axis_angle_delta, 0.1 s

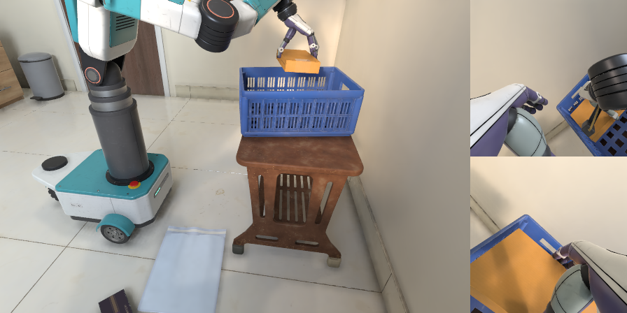R 649 171 676, -6 -6 -100, 98 17 -7, 93, tips 16 -15 120, 22 106 118, 5 104 123, -12 105 119, -28 98 101. L 561 275 890, 0 0 -100, -100 0 0, 93, tips 15 10 122, 21 -103 119, 4 -105 123, -13 -106 119, -28 -102 98. Camera 591 -847 897, -14 83 -54, 99 16 0

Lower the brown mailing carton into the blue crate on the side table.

right position: 0.2 -0.2 0.0; rotation: 0.93 -0.34 -0.09 0.4; gripper: 9.1; thumb: -0.6 2.2 0.2; index: -0.1 -2.1 0.5; middle: 0.0 -1.4 0.1; ring: 0.0 -1.2 0.3; little: 0.0 0.0 0.0
left position: 0.1 -0.1 0.1; rotation: 0.20 -0.57 -0.80 0.1
